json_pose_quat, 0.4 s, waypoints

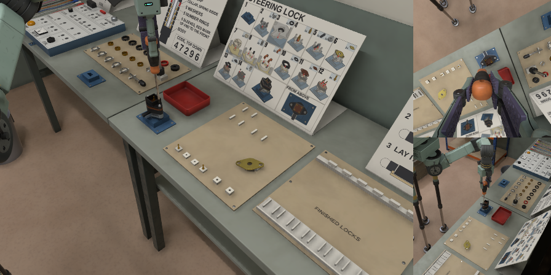R 658 -48 259, 0 0 -100, 54 84 0, 31. Base. Camera 154 -678 682, 55 49 -68, 66 -75 0
{"arm": {"position": [0.658, -0.048, 0.259], "rotation": [0.001, 0.282, 0.959, -0.002], "gripper": 0.031}, "base": [0.000, 0.000, 0.000]}

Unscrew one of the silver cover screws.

{"arm": {"position": [0.658, -0.048, 0.256], "rotation": [0.002, 0.310, 0.951, 0.000], "gripper": 0.022}}
